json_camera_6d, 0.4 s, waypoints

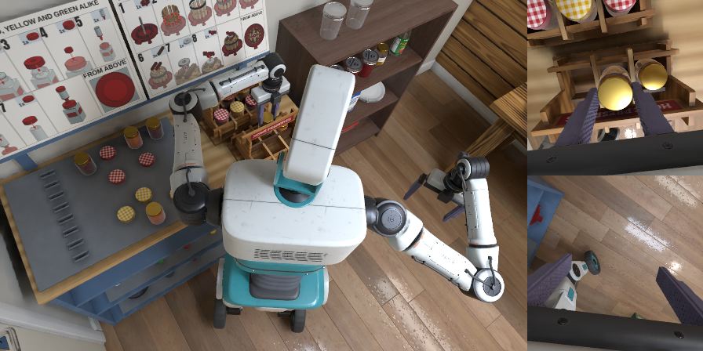R 538 103 1186, -8 47 88, 84 50 -20, 128. L 12 -218 1337, -8 47 88, 84 -44 31, 50. Base. Camera 2054, 8 -48 -88
{"right": {"position": [0.538, 0.103, 1.186], "rotation": [0.536, -0.721, 0.439, 0.840, 0.505, -0.198], "gripper": 0.128}, "left": {"position": [0.012, -0.218, 1.337], "rotation": [-0.534, -0.763, 0.364, 0.842, -0.441, 0.310], "gripper": 0.050}, "base": [0.000, 0.000, 0.000]}

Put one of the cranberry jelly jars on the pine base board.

{"right": {"position": [0.538, 0.102, 1.185], "rotation": [0.536, -0.721, 0.439, 0.840, 0.505, -0.198], "gripper": 0.128}, "left": {"position": [0.012, -0.213, 1.342], "rotation": [-0.527, -0.768, 0.365, 0.846, -0.433, 0.311], "gripper": 0.044}, "base": [0.000, 0.000, 0.000]}
